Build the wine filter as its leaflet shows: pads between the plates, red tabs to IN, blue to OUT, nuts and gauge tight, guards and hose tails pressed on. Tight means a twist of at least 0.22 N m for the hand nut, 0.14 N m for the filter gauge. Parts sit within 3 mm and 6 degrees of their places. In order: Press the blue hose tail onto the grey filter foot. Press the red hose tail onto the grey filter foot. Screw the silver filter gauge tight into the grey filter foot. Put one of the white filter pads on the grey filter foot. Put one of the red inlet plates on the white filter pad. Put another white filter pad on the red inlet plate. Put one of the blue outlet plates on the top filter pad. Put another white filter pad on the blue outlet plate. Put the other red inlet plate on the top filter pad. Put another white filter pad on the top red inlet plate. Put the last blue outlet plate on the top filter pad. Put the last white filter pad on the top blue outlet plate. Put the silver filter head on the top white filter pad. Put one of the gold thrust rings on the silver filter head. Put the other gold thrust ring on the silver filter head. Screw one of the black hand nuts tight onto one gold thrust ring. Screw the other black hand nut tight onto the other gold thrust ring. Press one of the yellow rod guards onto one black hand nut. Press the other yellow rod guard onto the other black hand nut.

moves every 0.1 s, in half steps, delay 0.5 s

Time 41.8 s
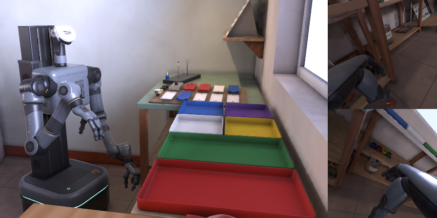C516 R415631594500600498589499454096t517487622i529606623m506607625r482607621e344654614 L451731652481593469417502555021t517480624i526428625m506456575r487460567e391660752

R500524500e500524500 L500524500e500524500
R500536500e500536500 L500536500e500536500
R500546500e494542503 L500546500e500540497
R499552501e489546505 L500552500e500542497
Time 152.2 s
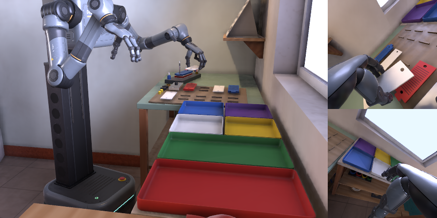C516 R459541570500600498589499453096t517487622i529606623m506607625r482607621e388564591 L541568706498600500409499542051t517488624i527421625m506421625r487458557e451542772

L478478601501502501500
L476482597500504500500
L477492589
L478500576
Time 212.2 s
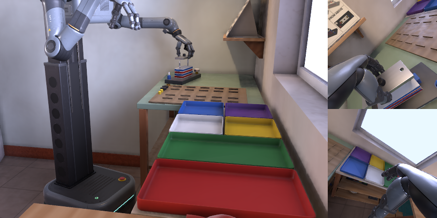C516 R460511571500600498589499453096t517487622i529606623m506607625r482607621e388534591 L530561758499600498411500546050t516487624i527421625m506420624r487458557e420507779

hold
L499500499500502500500
L499502499
L500504500
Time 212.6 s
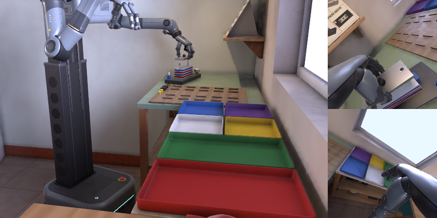C516 R459511570500600498588499453096t517487622i529606623m506607625r482607621e388534591 L530562758499600498411500546050t516487624i527421625m506420624r487458557e420507779

L500506500499500501500
L500510500
L500510500
L499506499
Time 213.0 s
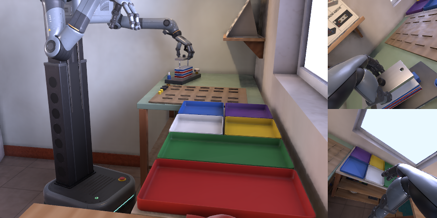C516 R459511570500600498588499453096t517487622i529606623m506607625r482607621e388534591 L530562758499600498412500547050t516487624i527421625m506420624r487458557e420507779

hold
hold
hold
L499518501
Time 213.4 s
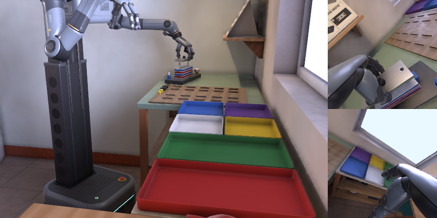C516 R460511571500600498588499453096t517487622i529606623m506607625r482607621e388534591 L530565758499600498412500547050t516487624i527421625m506420624r487458557e421508779

L499536501503500500500
L500538500
L500530500t503475495i499513498m500513497r500499500
L500520500t501491499i500504499m500504499
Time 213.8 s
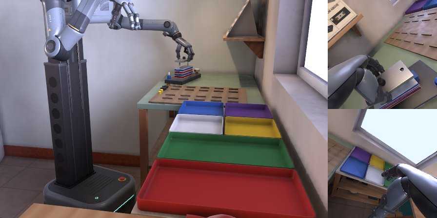C516 R459511570500600498588499453096t517487622i529606623m506607625r482607621e388534591 L529565758499600498412500547050t516487624i527421625m506420624r487458557e421508779

L500512500t500501500i500499500m500499500r500501500
Lt500501500i500499500m500499500r500501500
Lt500501500i500498500m500498500
Lt500501500i500498500m500498500
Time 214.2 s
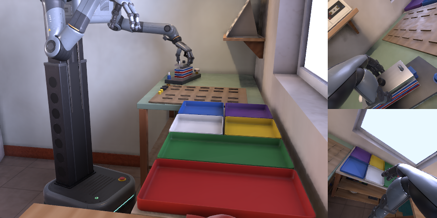C516 R460511571500600498588499453096t517487622i529606623m506607625r482607621e388534591 L530573758498600499412499547050t516487624i527421625m506420624r487458557e422511777

Lt500506500i500495500m500495500r500500502
Lt500510500i501490500m500490500r500501505
Lt500507500i501493500m500493500r500502506
Lr500501506
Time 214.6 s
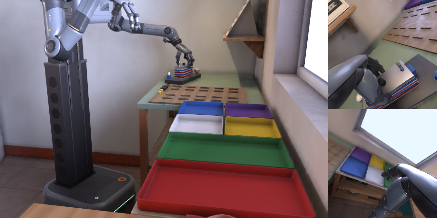C516 R459511570500600498588499453096t517487622i529606623m506607625r482607621e388534591 L530574758499600499412499547055t516490624i527418625m506418625r487458557e422511777

Lt501500500r500500505
hold
L500488500
L497474497
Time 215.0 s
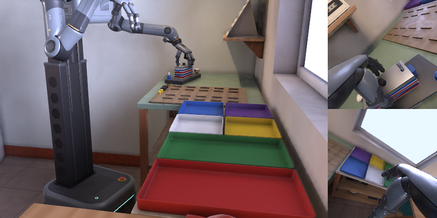C516 R459511570500600498588499453096t517487622i529606623m506607625r482607621e388534591 L530574758499600499412499547072t516498624i528410625m506410625r487460561e422511777

L492470483
L485476464500502500500
L476482440
L468486420
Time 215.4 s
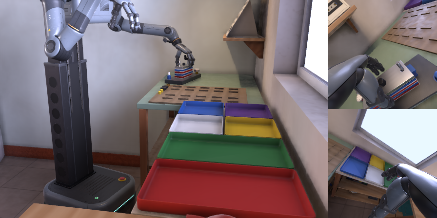C516 R459511570500600498588499453096t517487622i529606623m506607625r482607621e388534591 L530574758499600499412499547072t517498624i528409625m506410625r487460566e422511777

L464494410500502500500
L463506406t500502500i500497500m500497500
L461522404500502500500t500504500i500495500m500495500
L464534404500502500500t500502500i500498500m500497500
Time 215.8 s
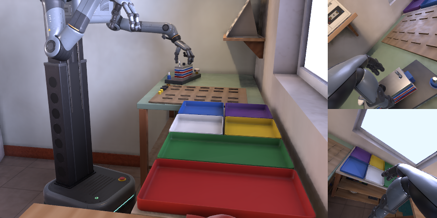C516 R459511571500600498588499453096t517487622i529606623m506607625r482607621e388534591 L527568751499600499412500548072t517498624i528409625m506410625r487460566e419510777

L464544410500502500500t500506500i501494500m500494500
L464546416500502500500t500503500i500497500m500497500
L460544417500502500500t500507500i501493500m500493500
L457540420t500509498i501495500m500490500
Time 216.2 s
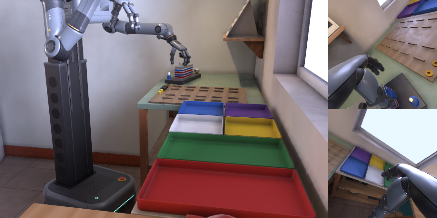C516 R459511570500600498588499453096t517487622i529606623m506607625r482607621e388534591 L517570728499600499413499549078t517501624i528406625m506406625r487460566e413515772

L459538431500502500500t500507498i501493498
L467534445
L477530464e480514467
L485526478i500497499
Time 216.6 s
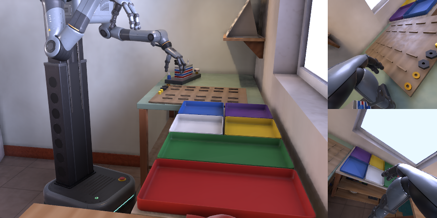C516 R459511570500600498588499453096t517487622i529606623m506607625r482607621e388534590 L511579712499600500413499550089t517506624i528400625m506401625r487460566e409523762

L493516490
hold
hold
hold
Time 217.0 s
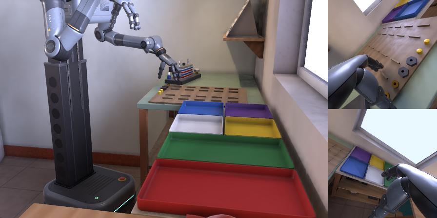C516 R459511570500600498588499453096t517487622i529606623m506607625r482607621e388534590 L503587699499600500414499550096t517513622i529397625m506393625r487460566e404527754

hold
hold
hold
hold
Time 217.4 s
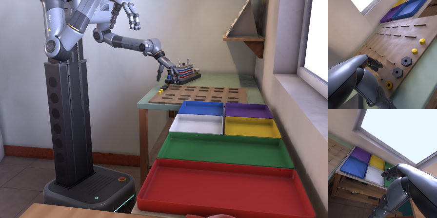C516 R459511570500600498588499453096t517487622i529606623m506607625r482607621e388534590 L503588699499600500414499550096t517513622i529395624m506393625r487460566e404527752

hold
hold
hold
hold
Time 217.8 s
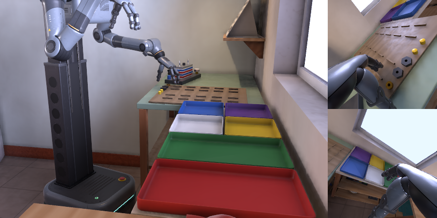C516 R459511570500600498588499453096t517487622i529606623m506607625r482607621e388534590 L503588699499600500414499550096t517513622i529395624m506393625r487460566e404527752

hold
hold
hold
hold
